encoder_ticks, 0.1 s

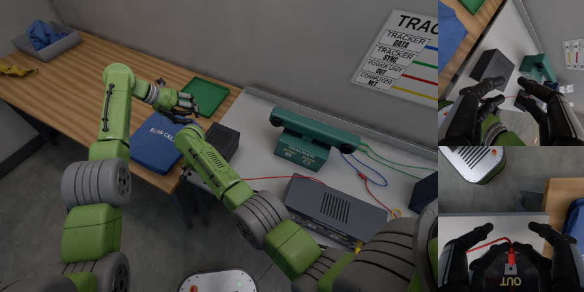R joints -30 3 58 28 29 -105 8, 511 28 902, 6 -5 -100, 57 82 0, 59, tips 18 -37 147, 18 38 147, -18 8 143, -18 -8 143. L joints 1 18 71 9 80 -109 127, 638 32 1115, 11 -70 -70, -4 -71 70, 20, tips 18 18 146, 18 -18 147, -18 -18 147, -18 18 147. Torso joints 831. Base. Head -6 55. Camera 106 -6 1667, 57 -6 -82, -11 -99 0
1708,2077,2707,2365,2374,859,2135,59,18,-37,147,18,38,147,-18,8,143,-18,-8,143,2060,2252,2855,2146,2957,806,3496,20,18,18,146,18,-18,147,-18,-18,147,-18,18,147,831,0,0,2048,1979,2673

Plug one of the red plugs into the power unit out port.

1728,2093,2689,2358,2376,871,2116,59,18,-37,147,18,38,147,-18,-8,135,-18,7,134,2060,2250,2859,2145,2958,805,3498,20,18,18,146,18,-17,147,-18,-19,146,-18,18,147,831,0,0,2048,1979,2672
